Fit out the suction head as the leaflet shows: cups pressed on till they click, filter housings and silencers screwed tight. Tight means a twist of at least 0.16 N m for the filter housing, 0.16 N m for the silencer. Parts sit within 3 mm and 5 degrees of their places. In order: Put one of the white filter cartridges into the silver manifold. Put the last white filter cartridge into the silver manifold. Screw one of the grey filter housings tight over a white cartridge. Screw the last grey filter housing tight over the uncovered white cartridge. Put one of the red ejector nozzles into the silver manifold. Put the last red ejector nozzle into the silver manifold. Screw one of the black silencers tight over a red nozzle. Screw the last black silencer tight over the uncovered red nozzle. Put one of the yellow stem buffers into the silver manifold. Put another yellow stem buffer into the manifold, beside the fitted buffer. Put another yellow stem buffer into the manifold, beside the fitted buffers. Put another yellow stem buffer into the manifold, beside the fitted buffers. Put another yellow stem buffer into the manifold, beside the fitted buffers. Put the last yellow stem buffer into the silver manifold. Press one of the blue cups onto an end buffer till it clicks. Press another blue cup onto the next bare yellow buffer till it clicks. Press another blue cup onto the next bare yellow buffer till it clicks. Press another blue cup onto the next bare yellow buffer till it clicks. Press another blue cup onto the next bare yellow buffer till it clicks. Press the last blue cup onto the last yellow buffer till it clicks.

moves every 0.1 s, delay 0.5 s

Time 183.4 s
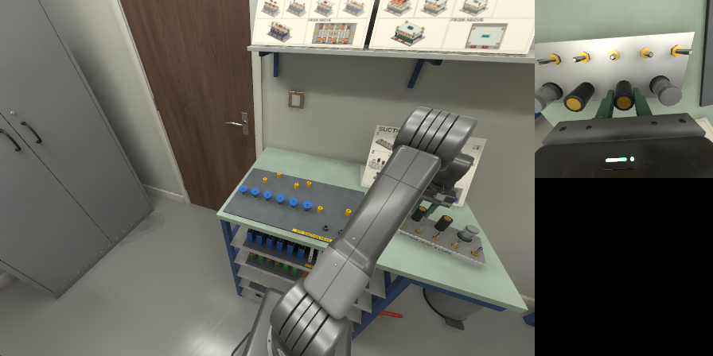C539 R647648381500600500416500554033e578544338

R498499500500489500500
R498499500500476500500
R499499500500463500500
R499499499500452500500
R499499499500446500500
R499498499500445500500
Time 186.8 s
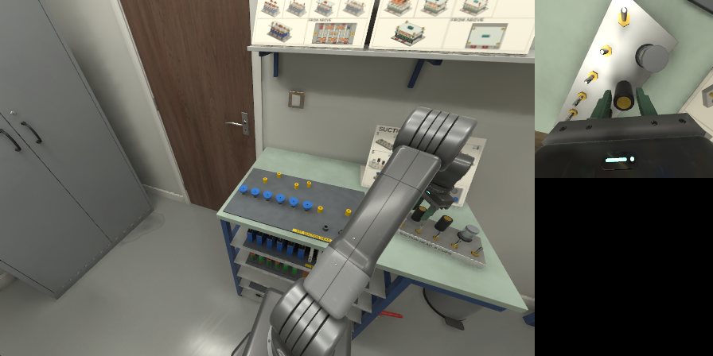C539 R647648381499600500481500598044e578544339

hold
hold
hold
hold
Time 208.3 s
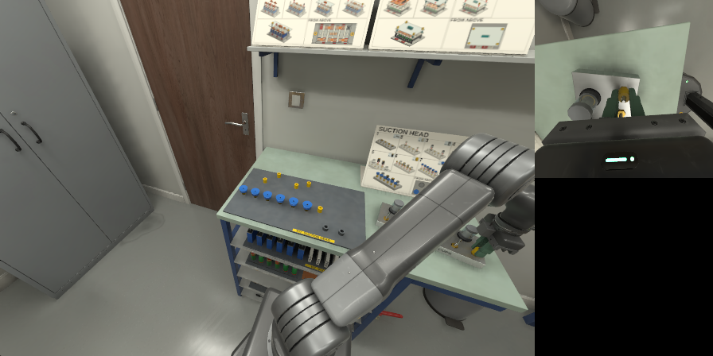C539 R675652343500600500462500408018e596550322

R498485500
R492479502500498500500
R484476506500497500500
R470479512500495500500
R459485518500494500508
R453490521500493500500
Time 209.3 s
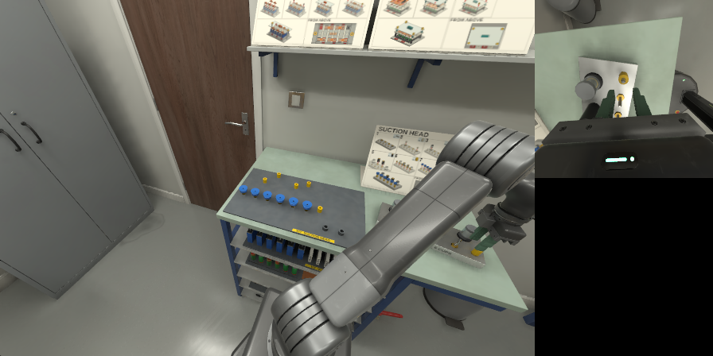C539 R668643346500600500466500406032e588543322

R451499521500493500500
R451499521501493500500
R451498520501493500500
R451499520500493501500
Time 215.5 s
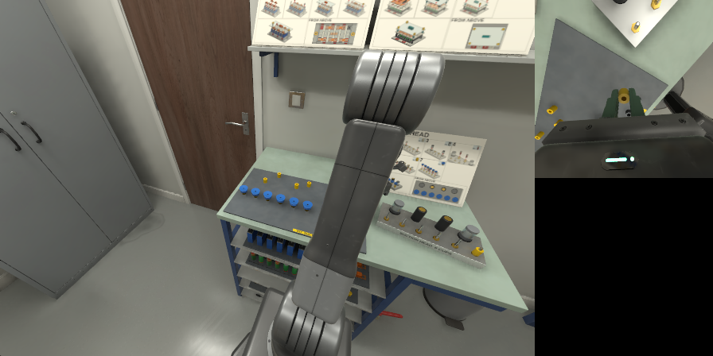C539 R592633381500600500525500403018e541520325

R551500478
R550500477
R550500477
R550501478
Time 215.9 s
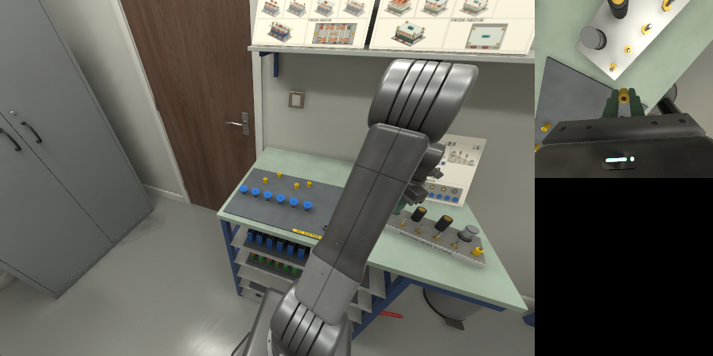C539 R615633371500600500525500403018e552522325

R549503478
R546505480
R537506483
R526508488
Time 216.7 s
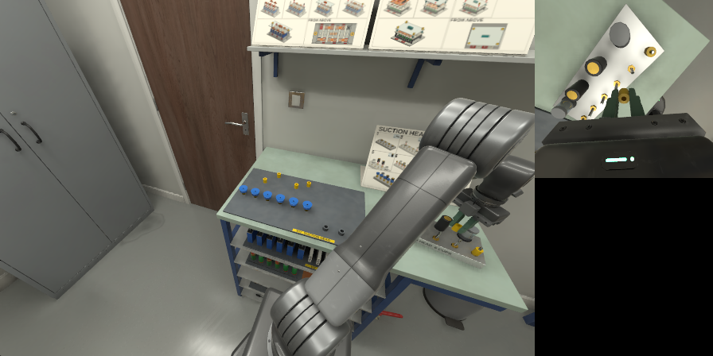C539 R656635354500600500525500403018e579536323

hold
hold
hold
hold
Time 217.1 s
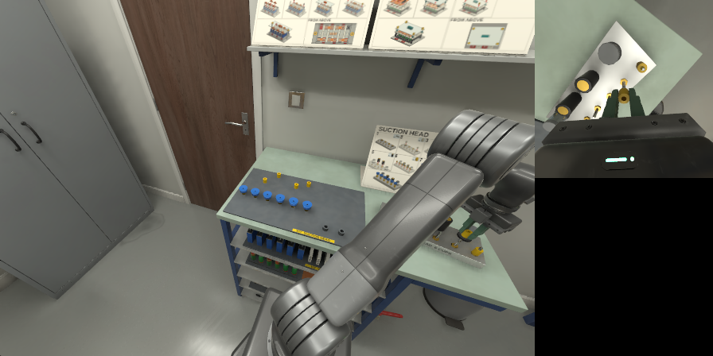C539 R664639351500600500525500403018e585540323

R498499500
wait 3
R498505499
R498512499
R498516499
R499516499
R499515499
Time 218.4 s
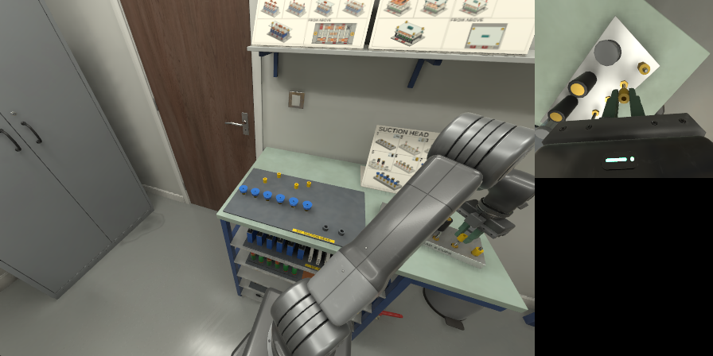C539 R664645351500600500525500403018e586542324

hold
hold
R498500499500500501515
R498500499500500501514
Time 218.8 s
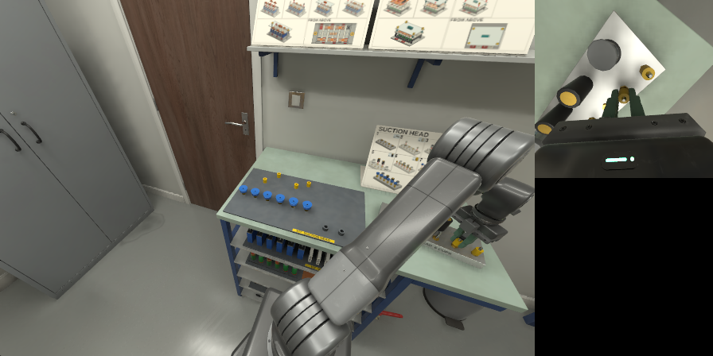C539 R664651351500600500525500403018e588544325

R498500499500500500500
hold
hold
hold
hold
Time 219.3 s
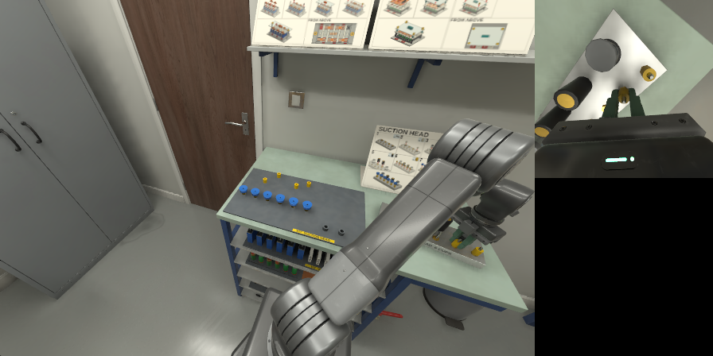C539 R664652351500600500525500403018e589545325

hold
R499492500
R499484500
R496475501
R492470504
R480474514
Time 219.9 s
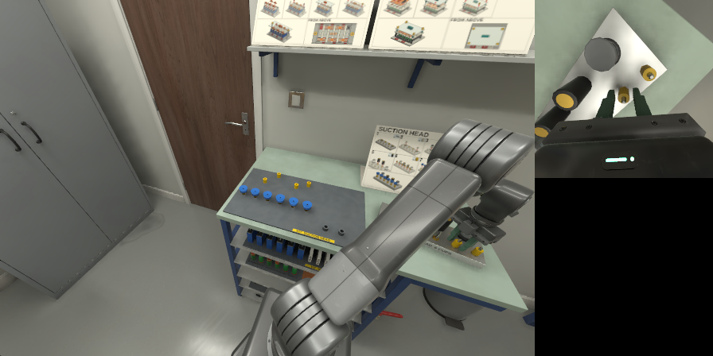C539 R664653350500600500525500403032e589545325

R468481524500499500508
R460487530
R457491531500499500500
R456495532500498500500
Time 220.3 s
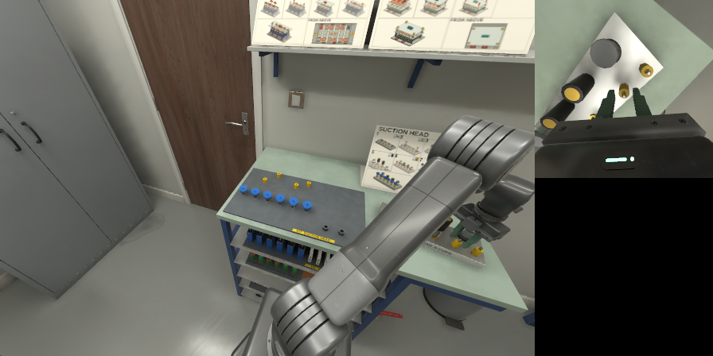C539 R664648351500600500525500403032e587543324

R456496532
R456498532
R456498533500499500500
R456499533
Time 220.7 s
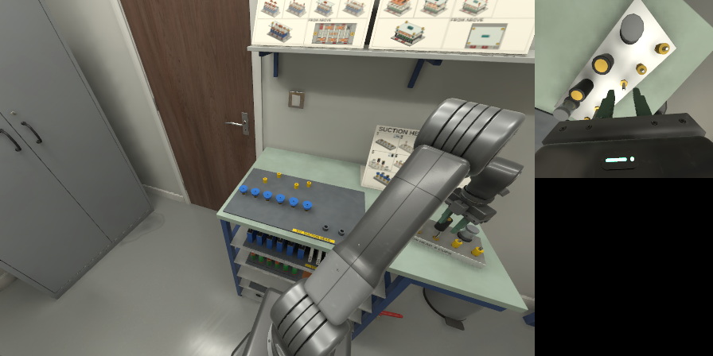C539 R652638360500600500526500403040e577536326

R456499532501499501500
R456499532501499501500
R456499532500499500500
R456499532500499500500
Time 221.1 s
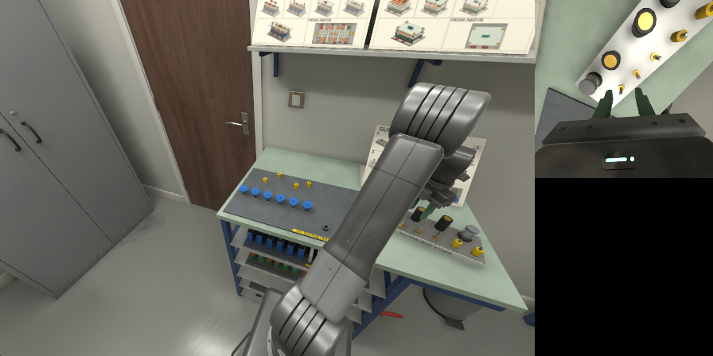C539 R635637372500600500528500404040e566531331

R456499532501498500500
R457499532
R456499533
R456500533500499501500
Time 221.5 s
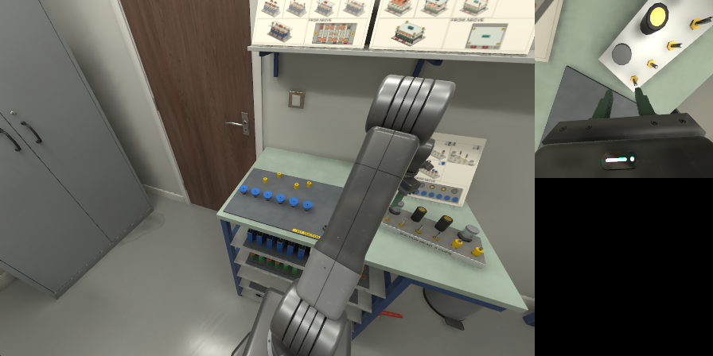C539 R616636387500600500529500404040e556529335

R457501532
R457501532500499500500
R457502532500498500500
R457506532
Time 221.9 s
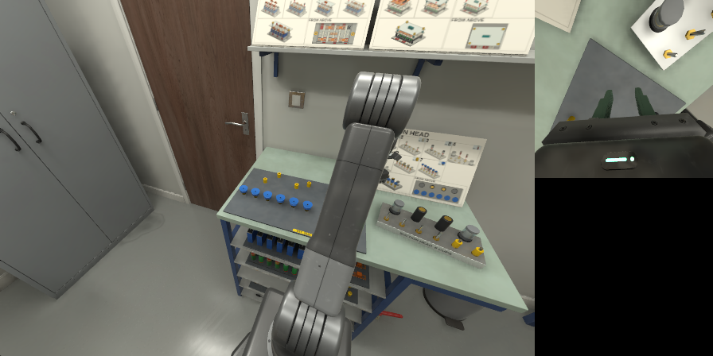C539 R595636403501600500531500405040e547529340

R458510531
R461515528501499500500
R466519525
R476522517501499501500
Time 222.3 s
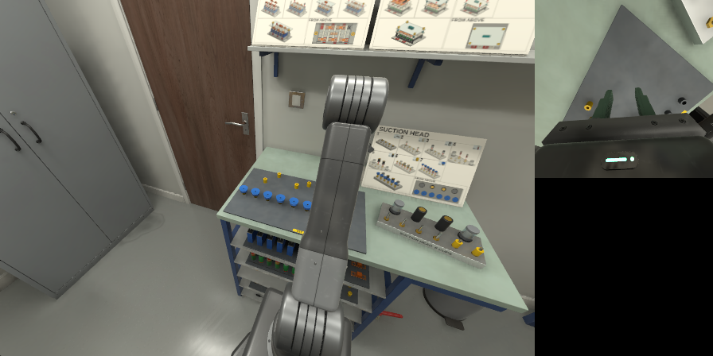C539 R576637418500600499532499405040e538531347

R486522509
R495517503
R499511500
hold
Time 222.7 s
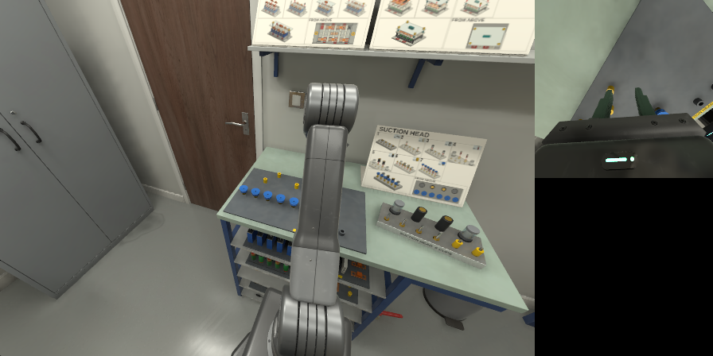C539 R558641432501600499534499406040e530537356

R500501499
hold
hold
hold
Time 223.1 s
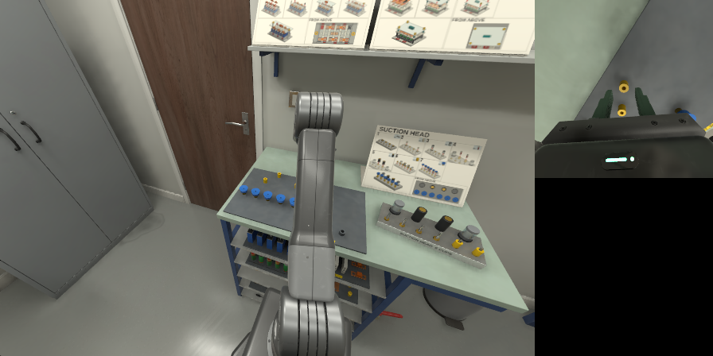C539 R551651437500600500535500406040e528543362

hold
R501499499
R502499498
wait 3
R500503499
R499507500
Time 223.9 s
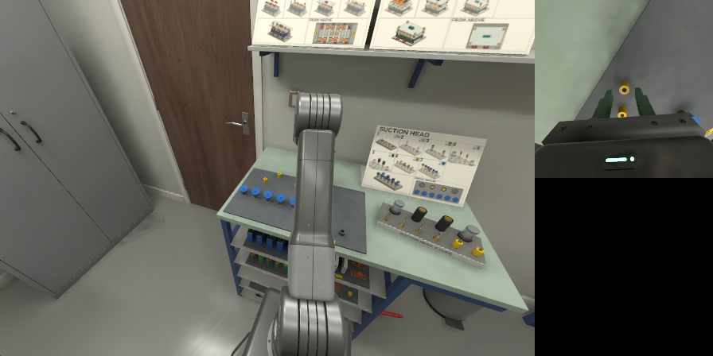C539 R551652437500600500535500406040e528543362

R499511500
R500514499
R500512499
R500508499
hold
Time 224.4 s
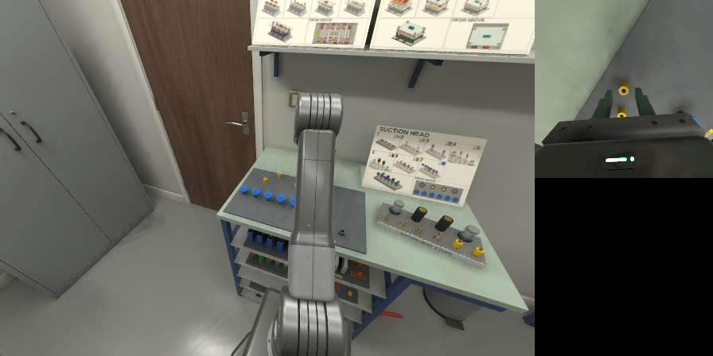C539 R551653437500600500535500406040e528543363

hold
R500499499500500500470
hold
hold
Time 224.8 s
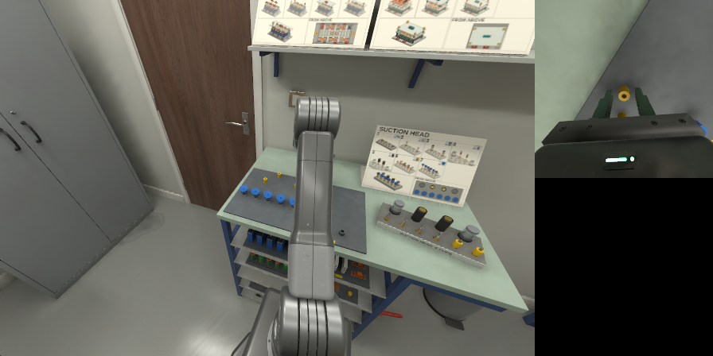C539 R551658437500600500535500406040e528546365

hold
hold
hold
hold
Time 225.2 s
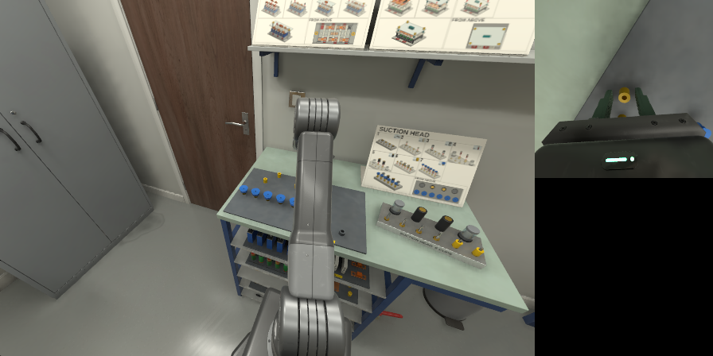C539 R551659437500600500535500406040e528546365

hold
R501492498
R502483497
R507469494
R513460489
R523458481500499500500
R531464475
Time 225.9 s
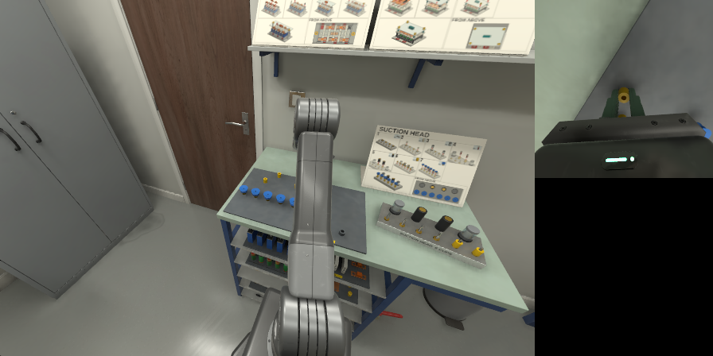C539 R551659437500600500535500406018e528546365

R538473470
R541481467
R542487466
R543492465
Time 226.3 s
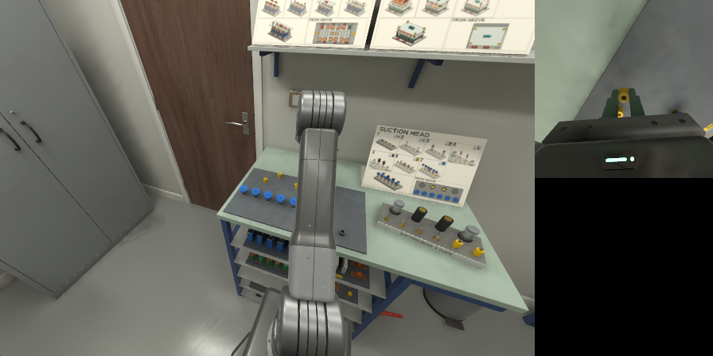C539 R554647435500600500535500406018e529540359

R544496465
R544498465
R544499465
R543499465
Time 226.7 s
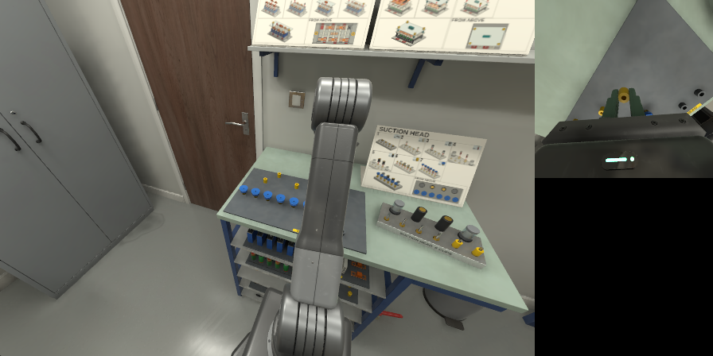C539 R570635423500600500536501407018e535532349

R543499465
R543500465
R544500465
R544499465
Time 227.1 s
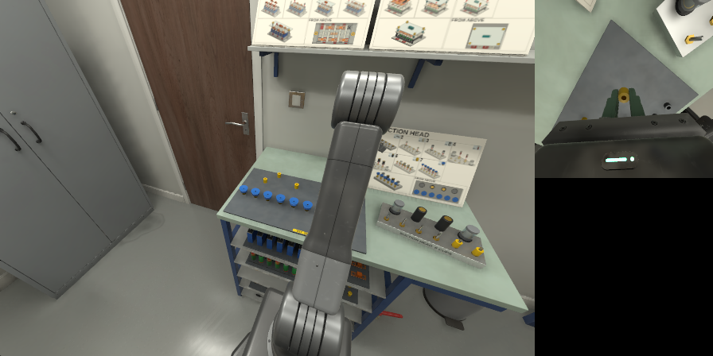C539 R589633408499600500536501407018e544528341

R543499465500499499500
R543500465
R543500465
R543501465499500500500
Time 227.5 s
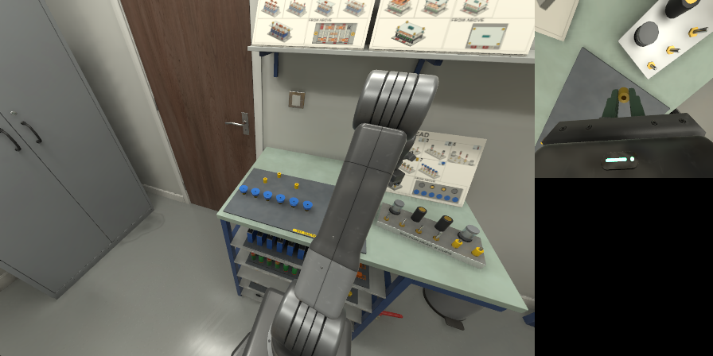C539 R608633393499600500536501407018e552528335

R541503466
R539505469
R531506474
R522508481
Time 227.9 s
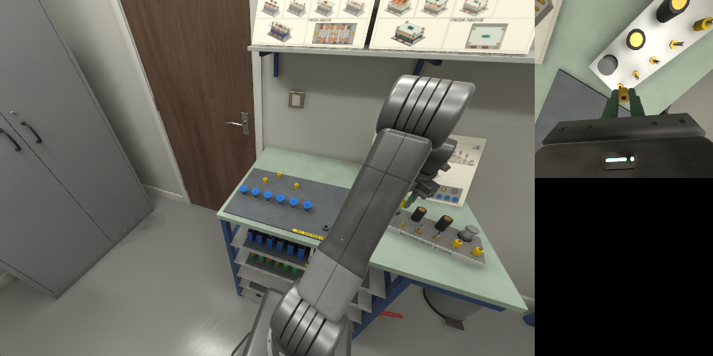C539 R627633378500600501537501407018e562529330

R512509489
R504508495
hold
hold
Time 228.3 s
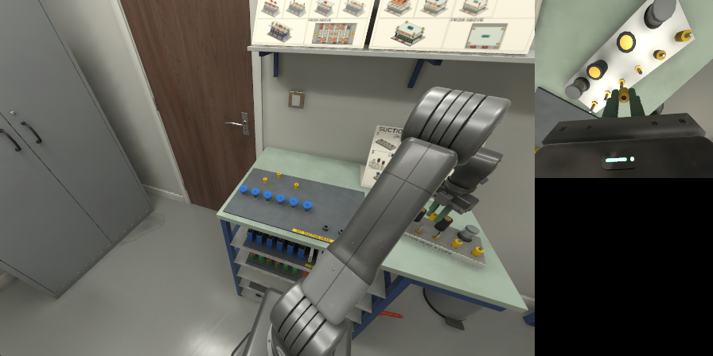C539 R644634365499600500537500407018e573533326

hold
R499500500
R499501500
R498506500
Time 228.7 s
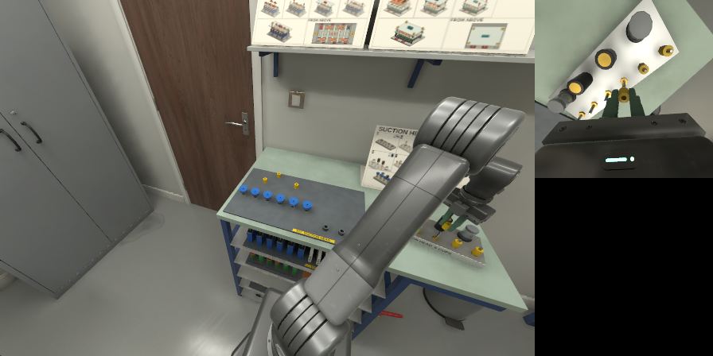C539 R653639358500600500537500407018e578536325

R497512500
R498515500
R499515499
R499516499
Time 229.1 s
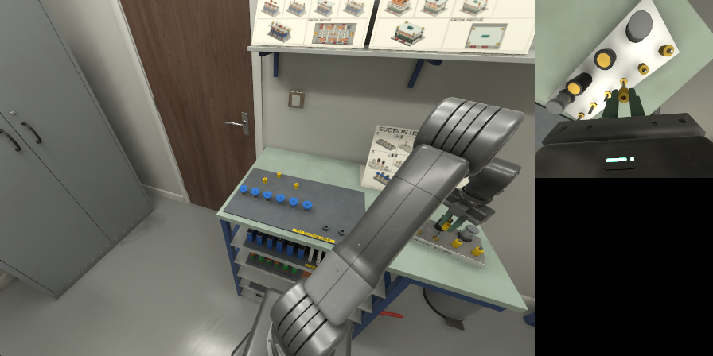C539 R653639358500600500537500407018e578536326

R498517499
R498514499
R499510500
R499506500
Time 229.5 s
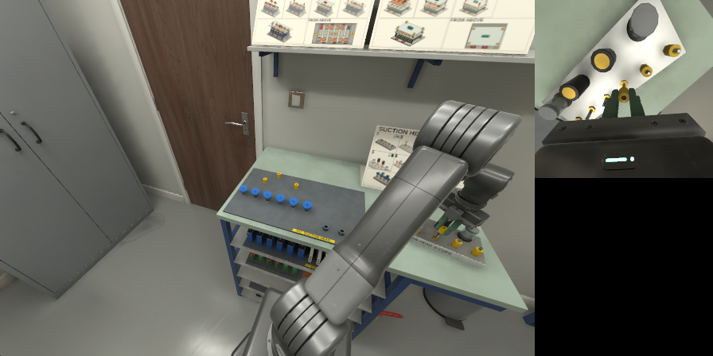C539 R652645358500600500537500407018e579538327

hold
hold
R499501499500500500515
R499501499500500500514
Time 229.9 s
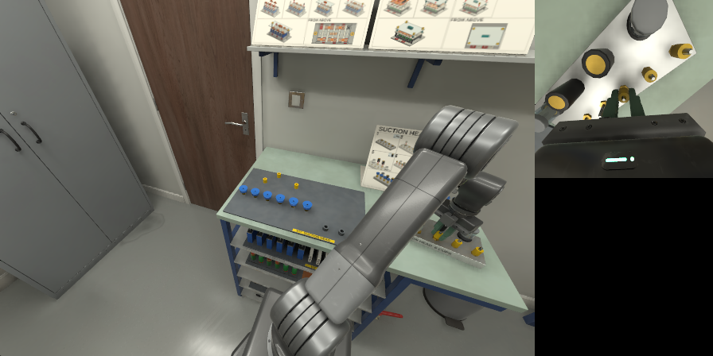C539 R652652358500600500537500407018e581540328

hold
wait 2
R498498500
hold
hold
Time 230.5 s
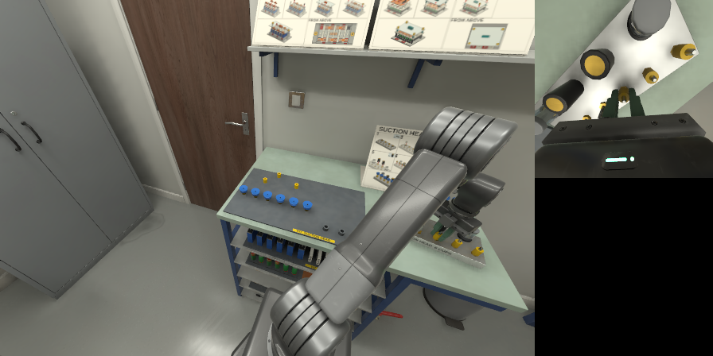C539 R652652358500600500537500407018e582541329

hold
hold
hold
R498499499
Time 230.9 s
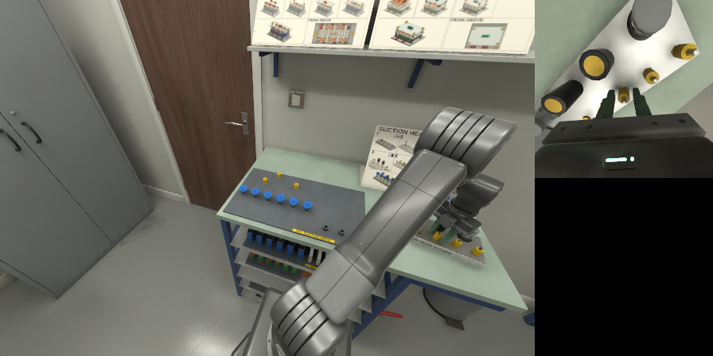C539 R652653358500600500537500407032e582541329

hold
R498499500
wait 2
R499492499
R499483499
R498474500
R496470502
R485474508
R473482516500499500500
R462488523
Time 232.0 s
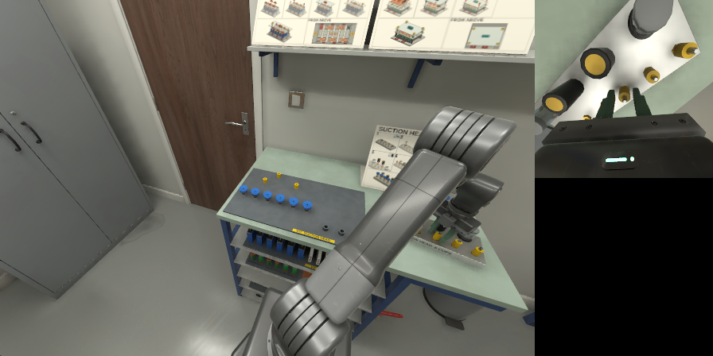C539 R652652358500600500537500407032e581540328

R456492527500499500508
R454494529
R454496529500499500500
R453498529
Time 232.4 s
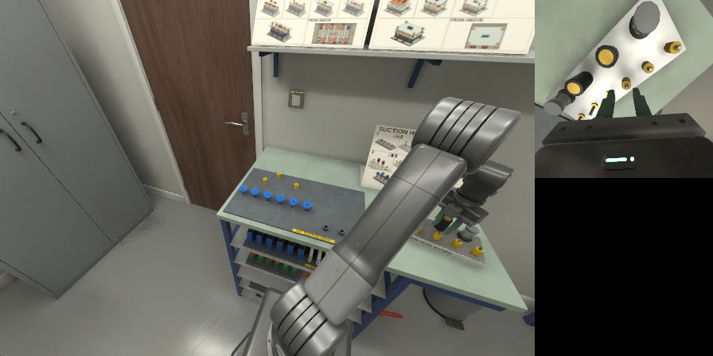C539 R649641360500600500536500407032e576535327

R453499529501499500500
R453499529
R454499528500499501500
R454499529
